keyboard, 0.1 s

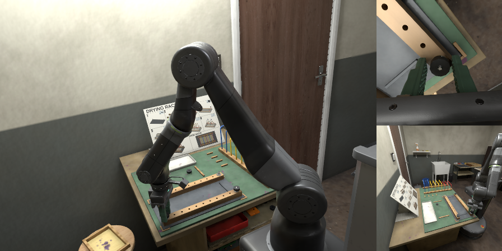R -146 639 755, 0 100 0, -21 0 -98, 33. Base. Camera 690, -4 37 93, 99 10 0

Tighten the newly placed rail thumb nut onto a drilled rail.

> r1 q12
